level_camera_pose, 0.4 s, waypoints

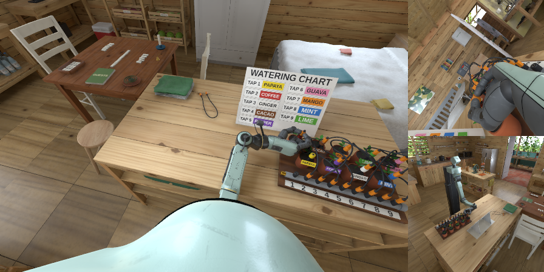R 436 561 446, 84 -6 53, 53 0 -85, 0, tips 23 42 130, 25 68 132, 8 54 76, -14 52 67. Base. Camera 1522, 0 79 61, 100 0 0
R609640361584494553553500415000t500500500i500500500m500500500r500500500 B500500500

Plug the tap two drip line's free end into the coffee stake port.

R609641361584495553553500415000t501517491i503484491
